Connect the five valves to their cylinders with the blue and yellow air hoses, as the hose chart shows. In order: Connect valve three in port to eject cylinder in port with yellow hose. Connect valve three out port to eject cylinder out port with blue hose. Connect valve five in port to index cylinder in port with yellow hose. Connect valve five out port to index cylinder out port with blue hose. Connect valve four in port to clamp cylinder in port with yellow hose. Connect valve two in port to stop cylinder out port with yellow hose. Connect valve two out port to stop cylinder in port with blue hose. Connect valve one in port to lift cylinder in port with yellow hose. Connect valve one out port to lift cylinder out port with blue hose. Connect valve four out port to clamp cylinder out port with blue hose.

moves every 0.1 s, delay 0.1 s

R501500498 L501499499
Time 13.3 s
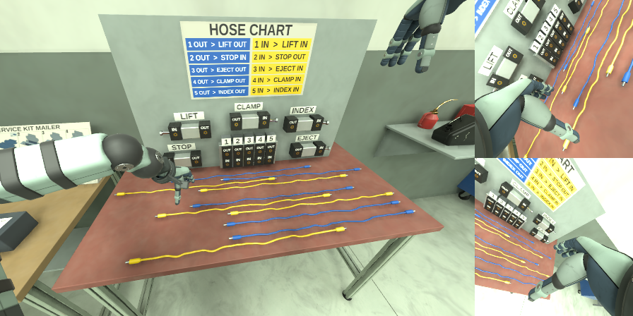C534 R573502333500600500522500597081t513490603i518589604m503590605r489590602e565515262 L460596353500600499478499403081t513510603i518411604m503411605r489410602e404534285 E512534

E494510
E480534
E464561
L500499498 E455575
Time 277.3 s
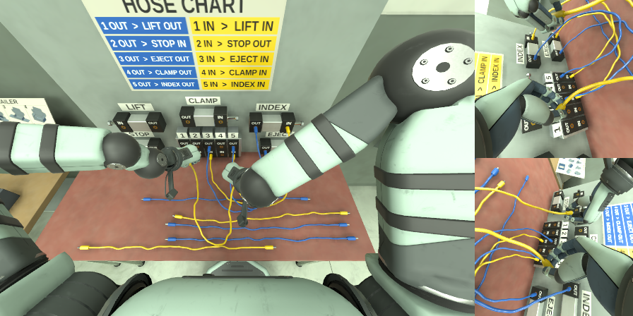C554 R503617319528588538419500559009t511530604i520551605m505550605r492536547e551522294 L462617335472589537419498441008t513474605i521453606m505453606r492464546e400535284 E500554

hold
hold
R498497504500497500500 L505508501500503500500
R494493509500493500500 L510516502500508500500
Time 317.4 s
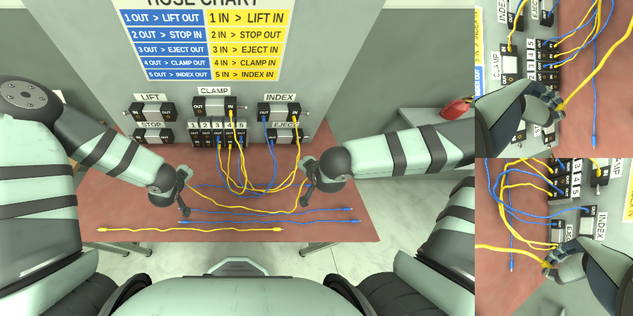C554 R563624328551585515458510590008t511528604i520548605m505549605r492536547e597536288 L451637329458587525448500415008t510473604i520453605m504452606r492464547e426535301 E500554

R454478500498486499500 L493485505500514500500
R454479500498484499500 L493486505499514500500
R456480500498483499500e486491501 L494489505499513499500
R461481500497483499500i499489496m501490496 L496491504499512500500
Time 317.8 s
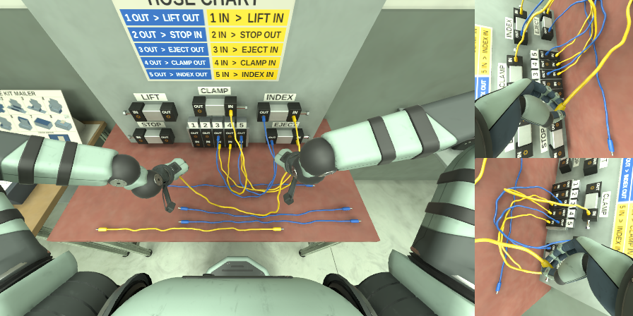C554 R540614329547585525436514575008t512528604i519548605m504548604r492536547e584526291 L448631333466588533431500428008t510473604i520453605m504452606r492464547e397539283 E500554

R467483500497484500500 L497491504500511500500
R472485500498486500500 L498491503500511500500
R479489499498489500500 L498493502499509500500
R485492498499492500500t502521491m498489494 L498495501499506500500
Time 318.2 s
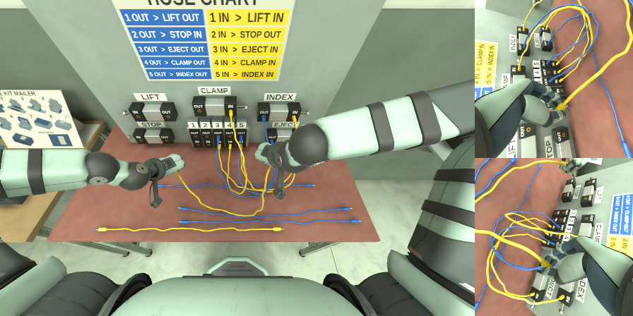C554 R528608330542585530422517561008t512528604i520548605m506549605r492536547e581524290 L446627334471588537421500439008t510473604i520453605m504452606r492464547e390541276 E500554

R493496499500496500500 L499497500
hold
R501500499
hold
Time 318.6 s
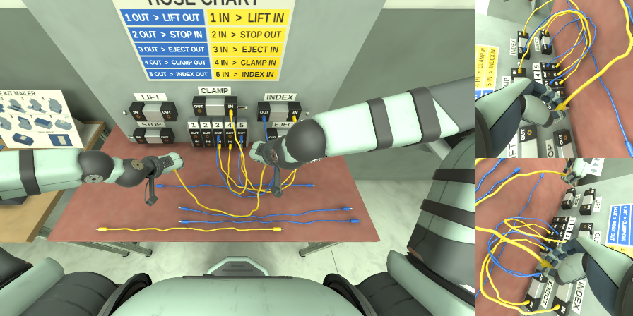C554 R525607330541585532419517557008t512528604i520548605m505548605r492536547e580523290 L446627335473588538419500442008t510473604i520453605m504452606r492464547e388542273 E500554

hold
hold
R502499498 L501499498t504478492m500512493
hold
hold
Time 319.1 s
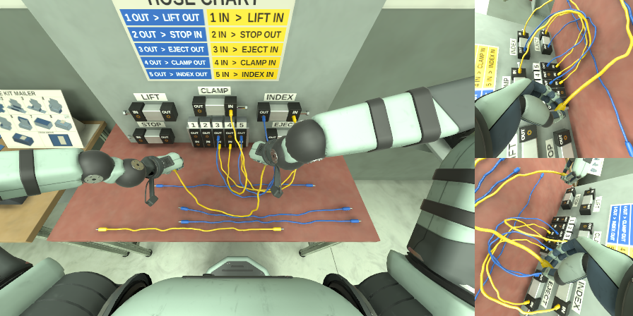C554 R525607329541585532419517557008t512528604i520548605m505548604r492536547e580523290 L446627335472588538419500442008t510473604i520453605m504453605r492464547e388542273 E500554

hold
R501500499
hold
hold
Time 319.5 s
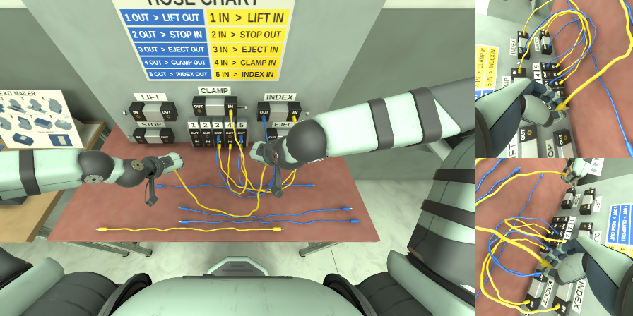C554 R525607330541585532419517557008t512528604i520548605m505548604r492536547e580523290 L446627335472588538419500442008t511473604i520453605m504453605r492464547e388542273 E500554

B502504500
B509514500
B518527500
L496502502 B526537500
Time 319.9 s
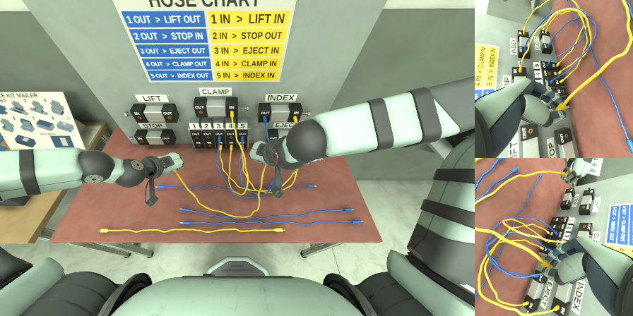C554 R524606330540585533419516557008t512528604i520548605m505548604r492536547e579523291 L445626335472588538419499442008t511473604i520453605m504453605r492464547e387542274 E500554

B530543500
B530544500
B527540499
B522532499
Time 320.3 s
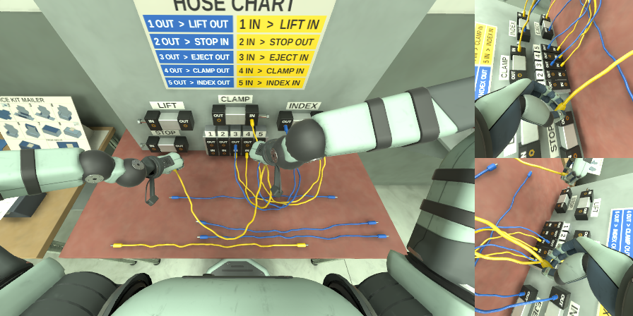C555 R525607329541585532420518557008t512528604i520548605m505548604r492536547e584523287 L447627334473589537419500442008t511473604i520453605m504453605r492464547e392542271 E500554

B514520500
hold
hold
hold
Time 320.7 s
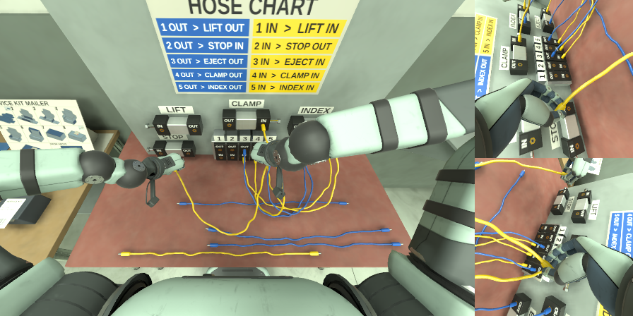C555 R526607329541585532420518557008t512528604i520548605m505548604r492536547e583523288 L448627334473588538419500442008t511473604i520453605m504453605r492464547e390541273 E500554

hold
hold
hold
Lt502477491
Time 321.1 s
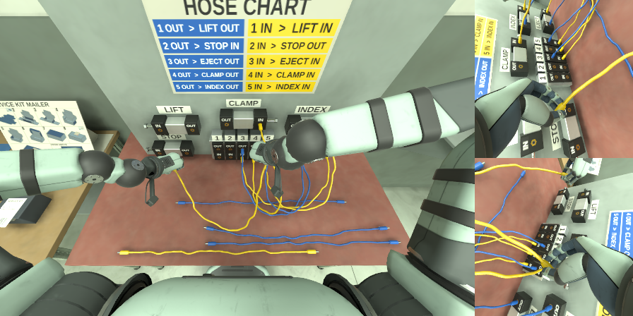C554 R525607330541585532419517557008t512528604i520548605m505548604r492536547e580523290 L446627335472588538419500442008t511473604i520453605m504453605r492464547e388542274 E500554

hold
hold
hold
hold
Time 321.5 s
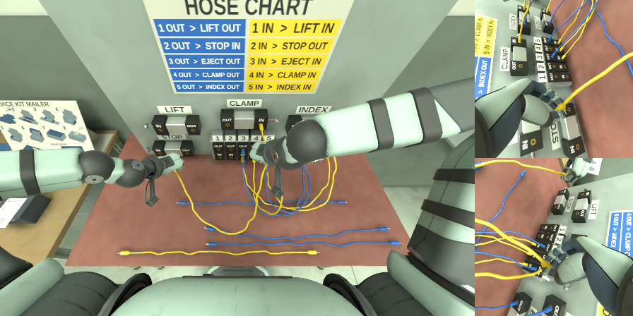C554 R525607330541585532419517557008t512528604i520548605m505548604r492536547e580523290 L446626335472588538419500442008t510473604i520453605m504453605r492464547e388542274 E500554

Rt501522491i498490496m500490495
hold
R496507500500498500500 L500503499500503500500
R491517501499495500500 L499507500500506500500
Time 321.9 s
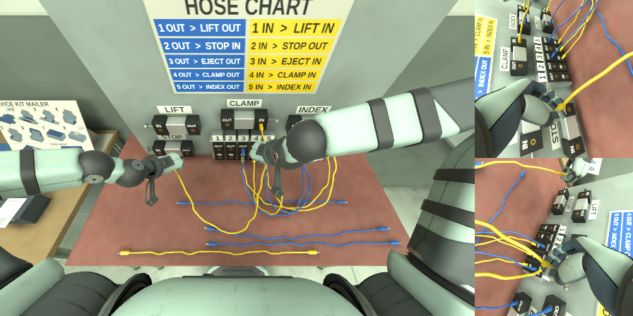C554 R524608330541585533419517556008t511528604i520548605m505549605r492536547e579524291 L446627335473588538418500443008t510473604i520453605m504453605r492464547e388543273 E500554

R484527504498492499500 L497512501499510500500
R478535506499489499500 L496516502499513500500
R476540506499487500500 L496518503500515499500
R475542506498486500500 L496519503499516499500
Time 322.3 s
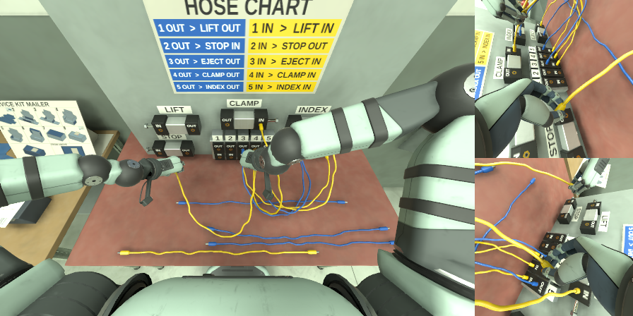C554 R517620332537586536412520544008t511528604i520548605m505549605r492536547e575530298 L445633336480589541410499457008t510473604i520453605m504453605r492464547e386547272 E500554

R475543507498486500500e486540522 L497519502499515500500
R475543507498486500500e486540519 L498518502499515500500
R476544507498487500500e484537515 L498519504499515499500
R476543507498487500500e481536512 L497521506498515499500
